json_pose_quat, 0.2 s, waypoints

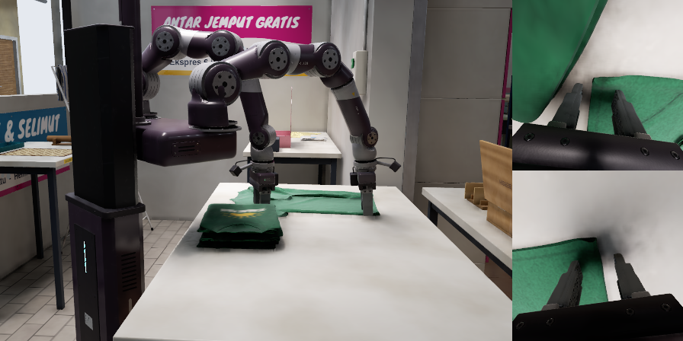R 551 -307 23, 11 -3 -99, -75 -66 -7, 47. L 286 -119 24, 3 4 -100, 41 91 5, 44. Base. Camera -655 -1134 400, 66 73 -18, 74 -67 1
{"right": {"position": [0.551, -0.307, 0.023], "rotation": [0.011, -0.908, 0.415, -0.057], "gripper": 0.047}, "left": {"position": [0.286, -0.119, 0.024], "rotation": [0.009, 0.211, 0.977, 0.024], "gripper": 0.044}, "base": [0.000, 0.000, 0.000]}

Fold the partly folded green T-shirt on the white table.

{"right": {"position": [0.551, -0.307, 0.020]}, "left": {"position": [0.286, -0.119, 0.021]}}
